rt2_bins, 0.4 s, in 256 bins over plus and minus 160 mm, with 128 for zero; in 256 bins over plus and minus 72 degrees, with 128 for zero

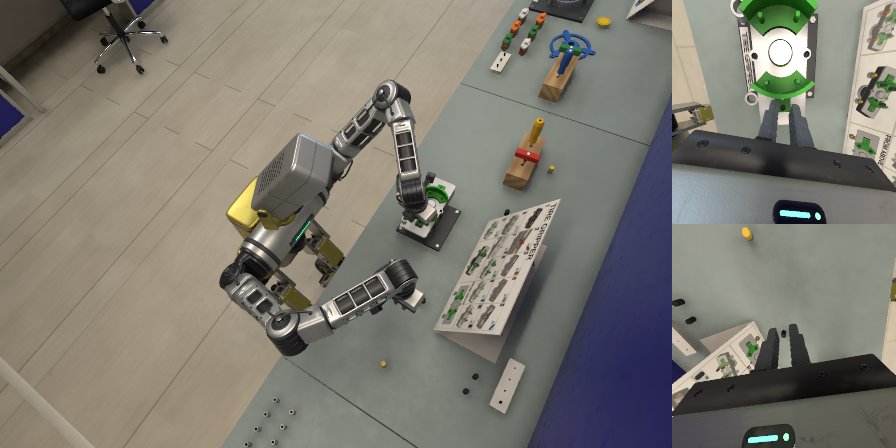R 463 -30 177, 0 0 -100, -100 9 0, 16. L 375 243 146, 5 20 -98, 97 -24 0, 16. Base. Camera 636 -338 1316, -36 32 -88, 82 55 -13

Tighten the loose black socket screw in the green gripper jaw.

0 128 128 128 128 128 128 219 128 127 134 110 132 128 218 128 128 128
